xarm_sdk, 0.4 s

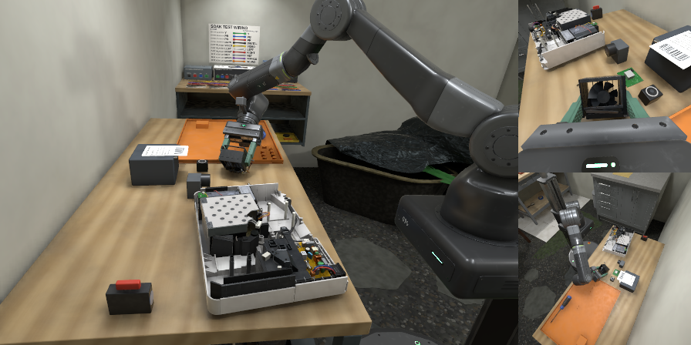R 574 -311 43, 26 78 -57, 95 -31 0, 67. Camera 566 523 379, -7 -91 -41, -100 6 5
arm.set_servo_cartesian([573.6, -310.6, 43.1, 179.7, -55.2, 72.1])
arm.set_gripper_position(521)

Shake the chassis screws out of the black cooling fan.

arm.set_servo_cartesian([572.5, -314.4, 41.5, 179.6, -60.7, 72.3])
arm.set_gripper_position(220)
